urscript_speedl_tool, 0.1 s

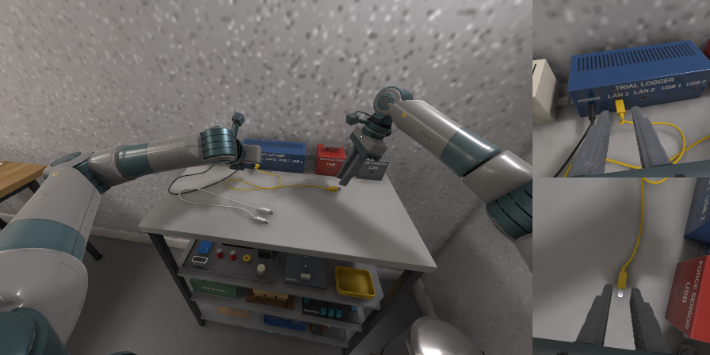R 254 398 529, -28 96 2, 4 -1 100, 26. L -46 367 594, 23 61 75, 97 -8 -23, 31. Base. Head 20 36. Camera 452, 0 60 80, 100 0 0

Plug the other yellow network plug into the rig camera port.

speedl(in_tool([-0.008, 0.002, 0.045, 0.00, 0.00, 0.00]), a=5) # right
rq_move(204) # right
speedl(in_tool([0.000, 0.000, 0.000, 0.00, 0.00, 0.00]), a=5) # left
rq_move(194) # left
set_base([0.000, 0.000, 0.00])
set_head([0.00, 0.00])
